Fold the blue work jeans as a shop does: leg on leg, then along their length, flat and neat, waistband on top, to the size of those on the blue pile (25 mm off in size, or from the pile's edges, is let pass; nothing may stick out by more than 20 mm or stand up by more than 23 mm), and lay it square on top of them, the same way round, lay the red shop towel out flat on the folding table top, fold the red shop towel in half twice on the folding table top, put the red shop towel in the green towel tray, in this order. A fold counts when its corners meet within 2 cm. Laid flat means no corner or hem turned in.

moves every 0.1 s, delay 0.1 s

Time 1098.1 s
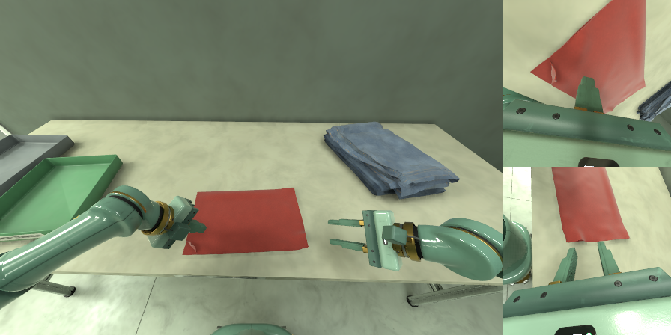C545 R554606298433563539500447585036e641542235 L469617304545586524560452564000e384586249 E500546

L489507488
L495502494
hold
hold
L498500498
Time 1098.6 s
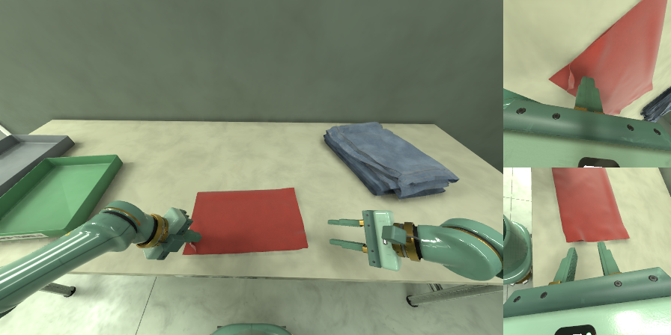C545 R554606298433563539500447585036e641542235 L466620300545586524560451564000e381584245 E500546

L496500495
L494500494
L494500493
L495500494
L495501494
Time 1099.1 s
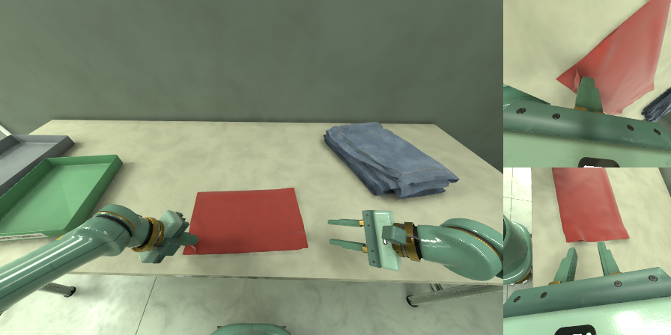C545 R554606298433563539500447585036e641542235 L463620297544586524560451564000e378581242 E500546

L494502494
L494503495
L497502497
L499500499
hold
